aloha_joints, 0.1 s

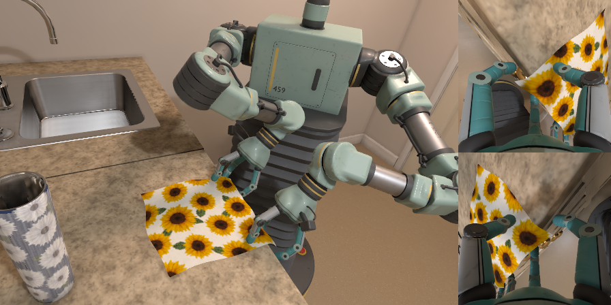R joints 96 -5 -121 137 -153 133 140, 332 -105 -6, 46 -47 -75, -54 53 -66, 70, tips 0 -43 147, 37 21 146, -37 21 146. L joints 63 36 -75 124 -157 87 15, 481 41 -6, 41 -41 -82, 57 -58 57, 69, tips 0 43 147, 37 -21 147, -37 -21 147. Torso joints 369. Camera 947 63 547, -79 -22 -58, -33 94 10
[1.105, 0.623, -1.317, 2.167, -2.733, 1.515, 0.253, 0.49, 0.000, 0.043, 0.147, 0.037, -0.021, 0.147, -0.037, -0.021, 0.147, 1.669, -0.080, -2.120, 2.384, -2.669, 2.319, 2.440, 0.49, 0.000, -0.043, 0.147, 0.037, 0.021, 0.146, -0.037, 0.021, 0.146, 0.369]

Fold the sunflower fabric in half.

[1.108, 0.621, -1.317, 2.171, -2.734, 1.521, 0.256, 0.49, 0.000, 0.043, 0.147, 0.037, -0.021, 0.147, -0.037, -0.021, 0.147, 1.667, -0.078, -2.125, 2.386, -2.673, 2.317, 2.442, 0.49, 0.000, -0.043, 0.146, 0.037, 0.021, 0.146, -0.037, 0.022, 0.146, 0.369]
